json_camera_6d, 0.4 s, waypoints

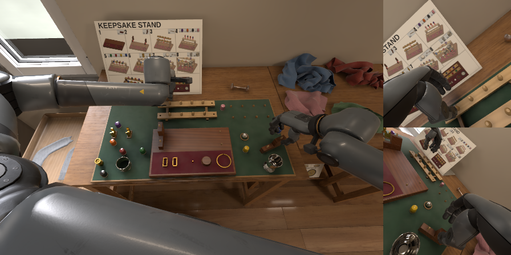R 297 29 607, 0 53 85, -42 -77 48, 30, tips 17 23 124, 26 70 125, 6 70 124, -15 70 121. L -83 -143 721, 0 53 85, 3 84 -53, 38, tips 17 -20 123, 26 -74 124, 6 -74 125, -15 -74 121. Base. Head 14 58. Camera 635, 0 -53 -85
{"right": {"position": [0.297, 0.029, 0.607], "rotation": [-0.910, 0.352, -0.220, -0.415, -0.770, 0.484], "gripper": 0.030, "thumb": [0.017, 0.023, 0.124], "index": [0.026, 0.070, 0.125], "middle": [0.006, 0.070, 0.124], "ring": [-0.015, 0.070, 0.121]}, "left": {"position": [-0.083, -0.143, 0.721], "rotation": [1.000, -0.022, 0.017, 0.028, 0.845, -0.534], "gripper": 0.038, "thumb": [0.017, -0.020, 0.123], "index": [0.026, -0.074, 0.124], "middle": [0.006, -0.074, 0.125], "ring": [-0.015, -0.074, 0.121]}, "base": [0.000, 0.000, 0.000], "head": [0.243, 1.012]}

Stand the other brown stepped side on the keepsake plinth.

{"right": {"position": [0.298, 0.054, 0.647], "rotation": [-0.910, 0.354, -0.217, -0.415, -0.774, 0.478], "gripper": 0.030, "thumb": [0.016, 0.023, 0.123], "index": [0.025, 0.070, 0.125], "middle": [0.006, 0.071, 0.124], "ring": [-0.015, 0.070, 0.121]}, "left": {"position": [-0.082, -0.143, 0.721], "rotation": [1.000, -0.021, 0.016, 0.026, 0.845, -0.534], "gripper": 0.038, "thumb": [0.017, -0.020, 0.123], "index": [0.026, -0.074, 0.124], "middle": [0.006, -0.074, 0.125], "ring": [-0.015, -0.074, 0.121]}, "base": [0.000, 0.000, 0.000], "head": [0.242, 1.012]}
